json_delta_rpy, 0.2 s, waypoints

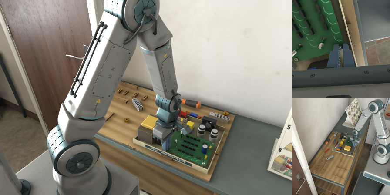R 378 -107 43, 0 0 -100, -99 14 0, 7. Base. Camera -158 -390 702, 67 47 -57, 56 -83 -2

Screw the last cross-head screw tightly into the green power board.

{"arm": {"position": {"x": 0.1, "y": 0.0, "z": -1.1}, "rotation": {"roll": 0.1, "pitch": 0.5, "yaw": -30.0}, "grip": 0.00}}
